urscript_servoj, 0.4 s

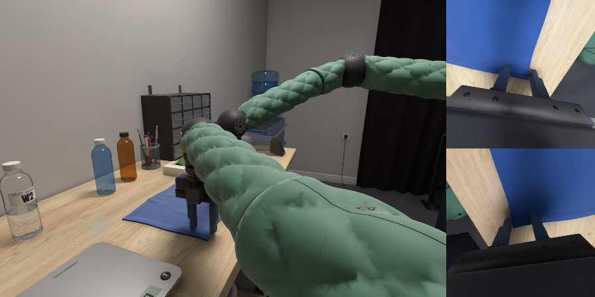R joints 103 20 -116 79 -74 71 -38, 906 -32 22, 1 0 -100, 100 3 1, 40. L joints 81 34 -82 84 82 -92 -39, 900 166 22, 0 0 -100, -100 -2 0, 40. Torso joints 643. Camera 659 604 336, 38 -89 -25, -92 -39 -1
servoj([1.7948, 0.3498, -2.0324, 1.3847, -1.2937, 1.2310, -0.6555]) # right
rq_move(162) # right
servoj([1.4224, 0.6021, -1.4385, 1.4708, 1.4338, -1.5993, -0.6885]) # left
rq_move(162) # left
set_torso([0.643])

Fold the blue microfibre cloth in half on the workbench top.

servoj([1.7824, 0.3471, -2.0355, 1.3820, -1.3017, 1.2205, -0.6542]) # right
servoj([1.4106, 0.6005, -1.4409, 1.4671, 1.4248, -1.5889, -0.6905]) # left
